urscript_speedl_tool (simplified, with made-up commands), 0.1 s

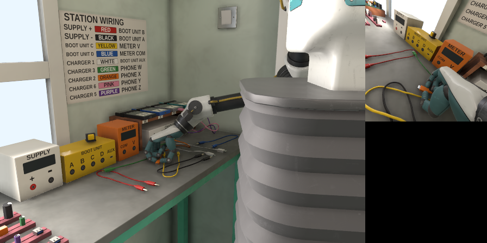R -83 365 944, -14 96 -25, -98 -11 15, 2, tips 18 34 105, 19 57 108, 7 44 72, -10 40 64, -21 39 58. Base. Camera 361, 0 23 97, 100 0 0

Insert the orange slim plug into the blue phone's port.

speedl(in_tool([0.006, 0.002, -0.028, 0.00, 0.00, 0.00]), a=5)
rq_move(255)
set_thumb([0.000, 0.000, 0.000])
set_index([0.000, 0.000, 0.000])
set_middle([0.001, 0.001, -0.017])
set_ring([0.000, 0.000, -0.017])
set_little([0.000, 0.010, -0.012])
set_base([0.000, 0.000, 0.00])
